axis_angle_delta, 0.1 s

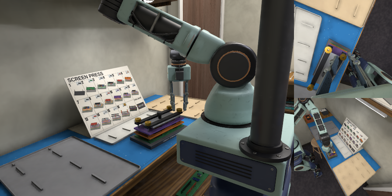R 330 -249 118, 0 0 -100, -82 -57 0, 37. Base. Camera -140 562 430, 60 -75 -28, -79 -62 -5

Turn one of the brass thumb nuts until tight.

position: 0.0 0.0 0.8; rotation: 0.00 0.00 1.00 26.3
base: 0.0 0.0 0.0
